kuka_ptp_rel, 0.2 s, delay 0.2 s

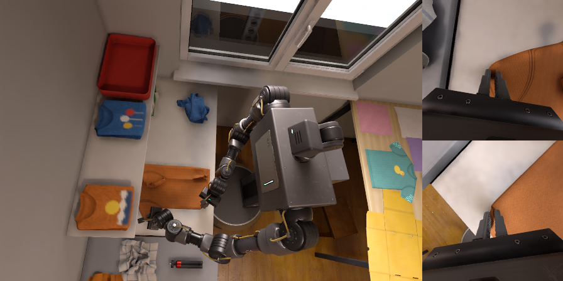R joints 4 2 -63 92 2 -64 10, 318 105 17, 29 37 -88, 78 -62 0, 11. L joints 31 11 -39 61 -26 -53 51, 628 150 17, 43 -8 -90, -18 -98 0, 11. Torso joints 854. Base. Camera 489 202 1434, -16 -32 -93, -99 8 14

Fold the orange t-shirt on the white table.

R: PTP_REL {A1 0.06, A2 0.15, A3 -0.48, A4 0.23, A5 0.78, A6 0.06, A7 0.13}
R: GRIP(4.2)
L: PTP_REL {A1 0.09, A2 -0.16, A3 0.40, A4 -0.22, A5 -0.52, A6 -0.23, A7 0.11}
L: GRIP(5.8)
